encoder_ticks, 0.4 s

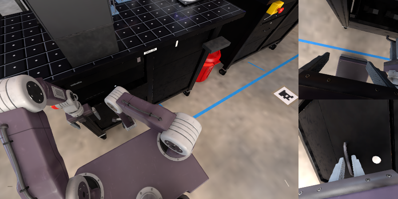R joints -26 94 99 -153 67 95, 511 -84 64, 83 -5 -56, 56 0 83, 22. L joints -8 46 109 0 25 8, 422 136 213, 0 0 -100, 0 -100 0, 110. Torso joints 586. Camera 1 -33 943, 45 -25 -86, -49 -87 0
1747,3113,3173,305,2813,3129,22,1956,2571,3289,2048,2332,2140,110,586

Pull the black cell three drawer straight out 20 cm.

1746,3114,3170,306,2810,3128,0,1956,2571,3289,2048,2332,2140,110,586
